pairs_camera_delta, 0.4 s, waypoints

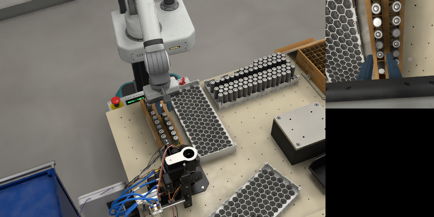R 5 2 1383, 10 64 76, -93 32 -15, 26. Camera 1144, -9 -65 -76

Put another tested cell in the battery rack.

position x=+1 y=+18 z=+19 rotation rx=-0.2 ry=+0.0 rz=+0.2
